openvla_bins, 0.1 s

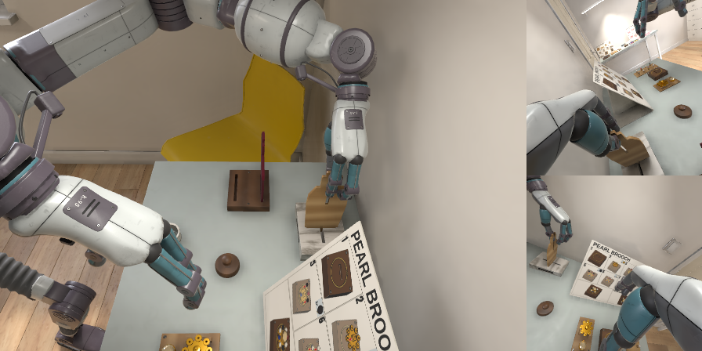R -156 126 442, -2 68 73, 96 22 -18, 119, tips 21 -13 152, 30 130 154, 6 130 155. L 144 13 703, -8 74 67, -9 -67 74, 11, tips 21 -50 153, 29 -78 157, 6 -84 156. Camera 710, 2 -68 -73

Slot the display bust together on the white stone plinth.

128 128 128 128 128 128 255 128 128 128 128 128 128 128 128 128 128 128 129 128 124 124 34 128 128 128 128 127 128 128 127 129
